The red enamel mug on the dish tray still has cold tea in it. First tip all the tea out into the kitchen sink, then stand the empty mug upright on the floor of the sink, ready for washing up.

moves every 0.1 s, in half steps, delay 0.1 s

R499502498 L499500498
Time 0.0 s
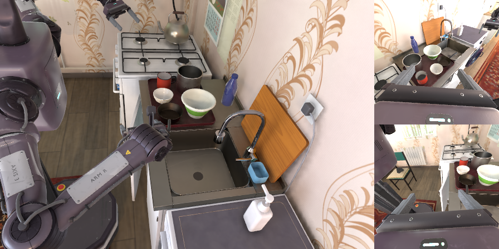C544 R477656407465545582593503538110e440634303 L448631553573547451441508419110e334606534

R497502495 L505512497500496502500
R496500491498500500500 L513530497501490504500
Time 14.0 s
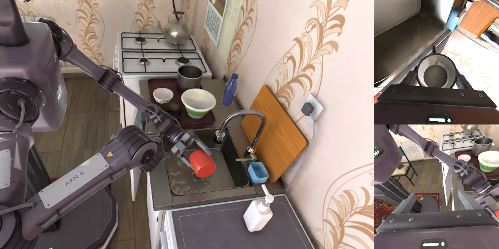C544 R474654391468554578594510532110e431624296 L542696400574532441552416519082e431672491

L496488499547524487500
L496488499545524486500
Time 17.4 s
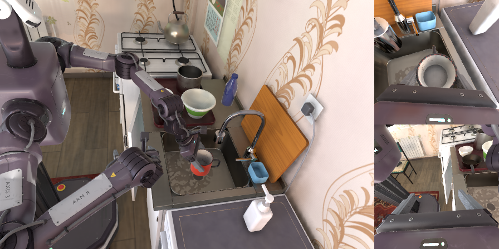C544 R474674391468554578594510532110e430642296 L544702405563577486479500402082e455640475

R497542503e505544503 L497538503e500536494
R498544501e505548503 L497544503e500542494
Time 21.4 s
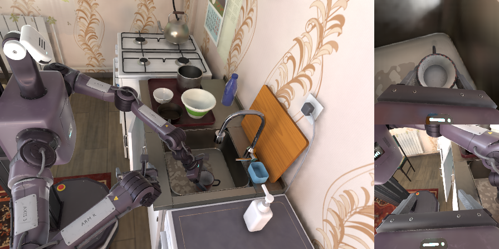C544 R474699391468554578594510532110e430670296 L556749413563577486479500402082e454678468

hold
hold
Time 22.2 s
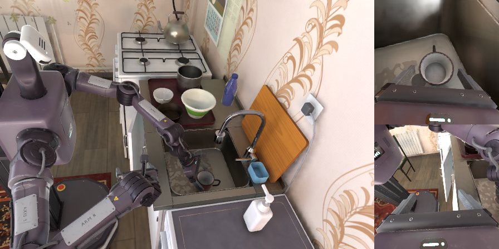C544 R474699391468554578594510532110e430670296 L551743414563576486479500402110e455676475

L461422509
L460418511
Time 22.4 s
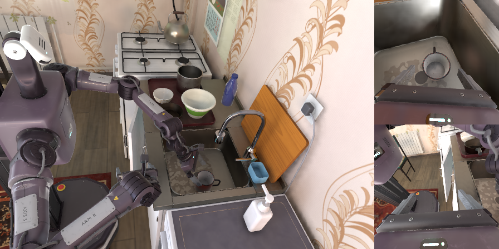C544 R474699391468554578594510532110e430670296 L547734415563576486479500402110e455672480

L460418511
L465426510
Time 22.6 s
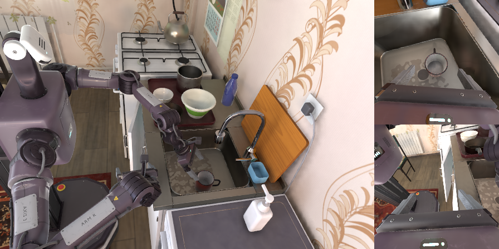C544 R474699391468554578594510532110e430670296 L543725416563576486478500402110e455668485

L469436507
L478448507
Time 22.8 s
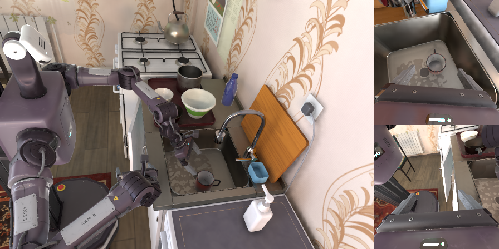C544 R474699391468554578594510532110e430670296 L539717417563576486479500402110e454664488

L483462504
L489480503
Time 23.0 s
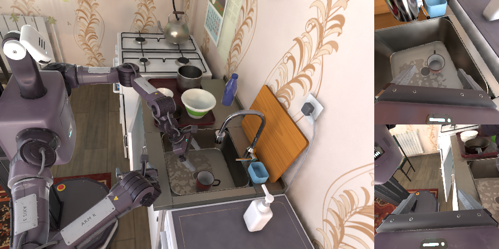C544 R474699391468554578594510532110e430670296 L537712417563576486478500402110e454661490

hold
hold
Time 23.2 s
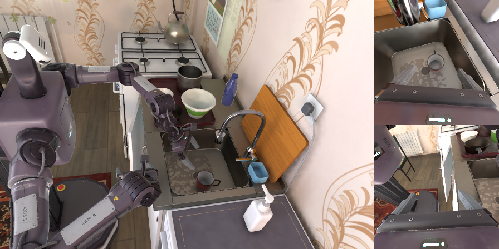C544 R474699391468554578594510532110e430670296 L536710417563577486479500402110e454660490

hold
hold
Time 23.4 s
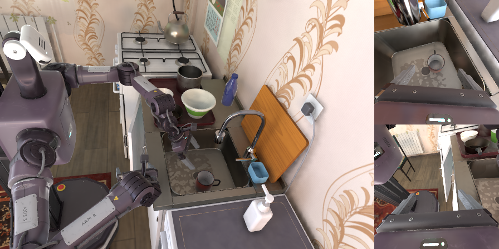C544 R474699391468554578594510532110e430670296 L536710417563577486479500402110e454660490

hold
hold
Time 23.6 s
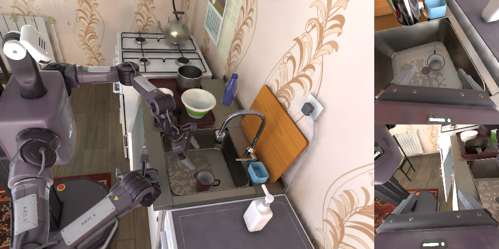C544 R474699391468554578594510532110e430670296 L536710417563577486479500402110e454660490

hold
hold
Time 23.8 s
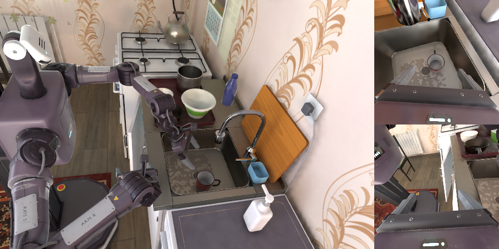C544 R474699391468554578594510532110e430670296 L536710417563577486479500402110e454660490

hold
hold
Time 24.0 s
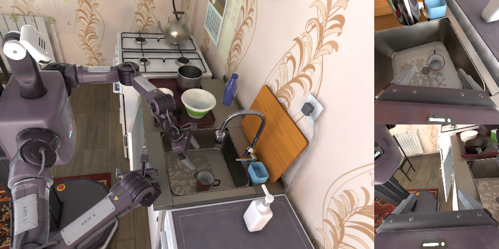C544 R474699391468554578594510532110e430670296 L536710417563577486479500402110e454660490

hold
hold
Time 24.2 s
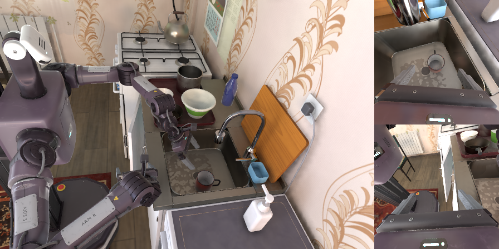C544 R474699391468554578594510532110e430670296 L536710417563577486479500402110e454660490

hold
hold
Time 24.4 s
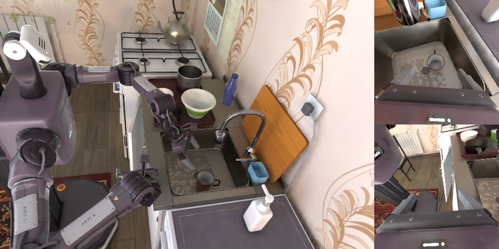C544 R474699391468554578594510532110e430670296 L536710417563577486479500402110e454660490

hold
hold
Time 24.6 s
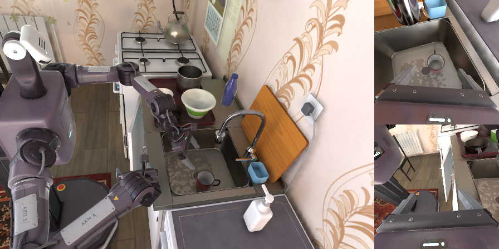C544 R474699391468554578594510532110e430670296 L536710417563577486479500402110e454660490

done
